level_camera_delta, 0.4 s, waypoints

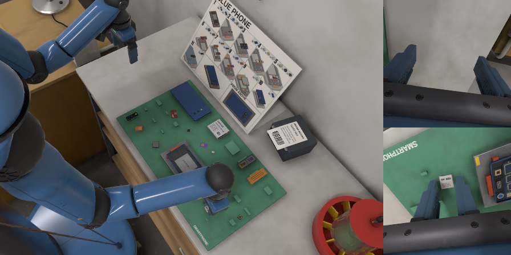R 116 1036 328, 0 100 0, -42 0 91, 28. L -180 937 854, 1 100 1, -63 0 78, 94. Base. Camera 1069, 5 86 50, 100 -6 0

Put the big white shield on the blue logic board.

R500514500 L500500500 B500500500
